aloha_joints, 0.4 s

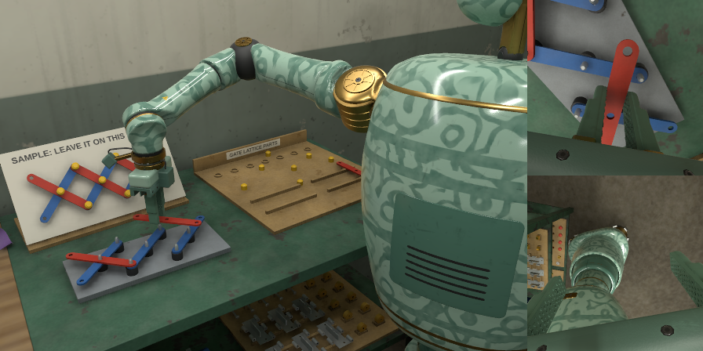R joints 138 51 -96 123 -96 121 -148, 344 -201 332, 0 0 -100, 0 -100 0, 110. L joints 132 74 74 99 -72 -86 -38, -158 610 90, 0 0 -100, 94 35 0, 19. Torso joints 317. Base. Camera -804 -140 628, 74 53 -42, 57 -82 -3
[2.302, 1.300, 1.292, 1.722, -1.251, -1.494, -0.667, 0.18, 2.406, 0.889, -1.669, 2.145, -1.678, 2.108, -2.587, 1.00, 0.317, 0.000, 0.000, 0.000]

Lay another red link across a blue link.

[2.319, 1.481, 1.228, 1.506, -1.184, -1.562, -0.596, 0.13, 2.406, 0.888, -1.670, 2.144, -1.680, 2.108, -2.588, 1.00, 0.317, 0.000, 0.000, 0.000]
